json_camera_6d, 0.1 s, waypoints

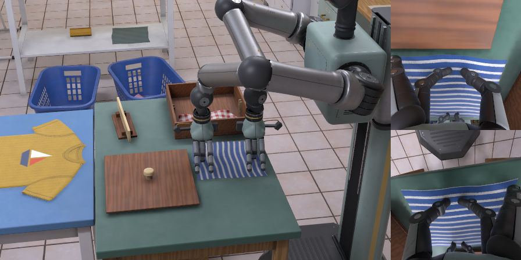R 195 84 2147, 0 85 53, 8 53 -85, 13, tips 0 -20 143, 23 96 135, 0 11 143, -23 97 134. L 22 90 2138, 0 85 53, -7 -53 85, 15, tips 0 18 143, 23 -100 132, 0 -15 144, -23 -100 132. Base. Camera 1191, -1 -86 -51
{"right": {"position": [0.195, 0.084, 2.147], "rotation": [0.997, -0.039, 0.068, 0.079, 0.525, -0.847], "gripper": 0.013, "thumb": [0.000, -0.020, 0.143], "index": [0.023, 0.096, 0.135], "middle": [0.000, 0.011, 0.143], "ring": [-0.023, 0.097, 0.134]}, "left": {"position": [0.022, 0.090, 2.138], "rotation": [-0.997, 0.042, -0.062, -0.075, -0.529, 0.846], "gripper": 0.015, "thumb": [0.000, 0.018, 0.143], "index": [0.023, -0.100, 0.132], "middle": [0.000, -0.015, 0.144], "ring": [-0.023, -0.100, 0.132]}, "base": [0.000, 0.000, 0.000]}

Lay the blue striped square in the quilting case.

{"right": {"position": [0.195, 0.086, 2.147], "rotation": [0.997, -0.043, 0.067, 0.080, 0.518, -0.852], "gripper": 0.035, "thumb": [0.000, -0.027, 0.146], "index": [0.023, 0.102, 0.129], "middle": [0.000, 0.024, 0.147], "ring": [-0.023, 0.103, 0.129]}, "left": {"position": [0.023, 0.094, 2.139], "rotation": [-0.996, 0.050, -0.068, -0.084, -0.524, 0.847], "gripper": 0.041, "thumb": [0.000, 0.032, 0.146], "index": [0.023, -0.102, 0.129], "middle": [0.000, -0.027, 0.148], "ring": [-0.023, -0.102, 0.129]}, "base": [0.000, 0.000, 0.000]}
